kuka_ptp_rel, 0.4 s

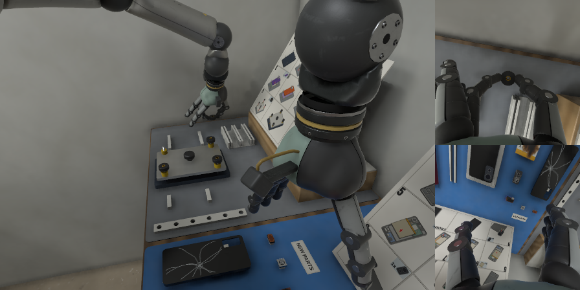R joints 119 47 -124 133 -68 6 82, 398 -220 193, 0 0 -100, 0 100 0, 126, tips 0 -75 145, 23 74 147, 0 74 147, -23 74 147. L joints 88 29 -121 62 -68 -10 -71, 654 395 51, 13 39 -91, 95 -31 0, 21, tips 0 21 145, 23 -90 139, 0 -17 147, -23 -86 142. Torso joints 763. Base. Camera 188 -349 464, 46 71 -53, 82 -57 -5

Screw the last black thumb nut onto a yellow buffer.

R: PTP_REL {A1 -0.20, A2 -0.08, A3 -0.09, A4 -0.24, A5 0.10, A6 -0.11, A7 -0.17}
L: PTP_REL {A1 5.79, A2 12.22, A3 1.83, A4 32.43, A5 -5.39, A6 -11.16, A7 4.82}
L: GRIP(5.6)
L: SET_thumb({thumb_x 0.0, thumb_y -4.0, thumb_z -1.5})
L: SET_index({index_x 0.0, index_y 4.7, index_z 2.4})
L: SET_middle({middle_x 0.0, middle_y 6.7, middle_z -3.3})
L: SET_ring({ring_x 0.0, ring_y 1.7, ring_z 1.1})
SET_torso({t1 1.0})
